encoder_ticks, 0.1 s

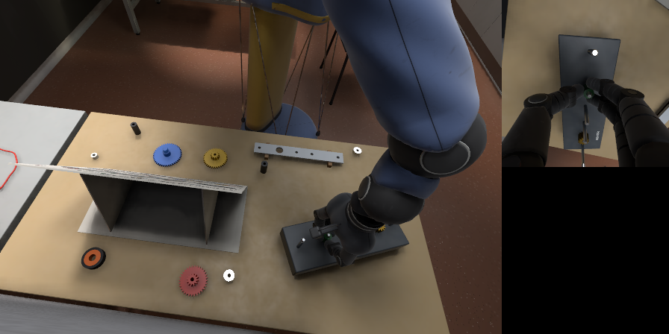R joints -25 118 -17 97 -44 24 -32, 531 -806 910, -4 5 -100, -76 64 6, 2, tips 0 -13 176, 15 10 178, -15 13 178. Torso joints 721. Base. Camera 464 -1059 1472, -29 45 -85, 80 59 4
1769,3394,1851,3152,1543,2316,1680,2,0,-13,176,15,10,178,-15,13,178,721,0,0,2048

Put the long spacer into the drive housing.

1764,3392,1854,3151,1544,2314,1681,0,0,-7,173,15,9,177,-15,3,174,721,0,0,2048
